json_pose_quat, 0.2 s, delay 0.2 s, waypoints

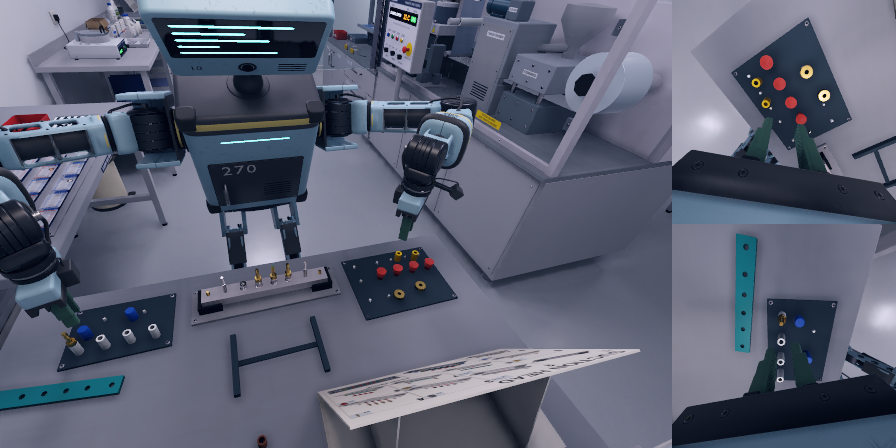R 467 -394 121, 0 0 -100, -97 -26 0, 22. L 433 319 152, 0 0 -100, 71 -70 0, 32. Base. Camera 947 -57 657, -73 27 -63, 30 95 6
{"right": {"position": [0.467, -0.394, 0.121], "rotation": [0.002, -0.793, 0.610, 0.001], "gripper": 0.022}, "left": {"position": [0.433, 0.319, 0.152], "rotation": [0.001, -0.923, -0.384, 0.001], "gripper": 0.032}, "base": [0.000, 0.000, 0.000]}

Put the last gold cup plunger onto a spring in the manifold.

{"right": {"position": [0.470, -0.419, 0.105], "rotation": [0.000, -0.792, 0.611, 0.003]}, "base": [-0.001, 0.000, 0.000]}
